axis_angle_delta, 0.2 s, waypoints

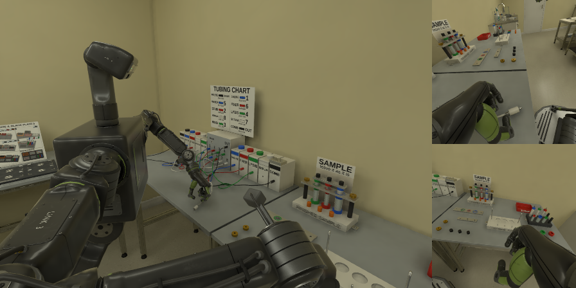R 426 -373 1069, -11 42 -90, 97 26 0, 17, tips 17 24 107, 17 69 107, 6 43 74, -10 40 66, -21 39 60. L 287 267 879, -25 -37 -90, -83 56 0, 17, tips 17 -25 106, 17 -70 108, 7 -43 74, -10 -40 66, -21 -39 59. Base. Camera 236 -713 1445, 14 95 -28, 99 -15 -1

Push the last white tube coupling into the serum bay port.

right position: 0.0 0.0 0.0; rotation: 0.01 0.72 -0.69 0.4; gripper: 1.8; thumb: 0.0 0.0 0.1; index: 0.0 0.0 0.0; middle: -0.1 0.0 -0.1; ring: 0.0 0.0 0.0; little: 0.1 0.0 -0.1
left position: -0.8 -1.5 -2.2; rotation: 0.41 -0.73 0.54 0.1; thumb: 0.0 0.2 0.1; index: 0.0 0.0 0.0; middle: 0.0 0.0 0.0; ring: 0.0 -0.1 -0.1; little: 0.0 0.0 -0.1
base: 0.0 0.0 0.0
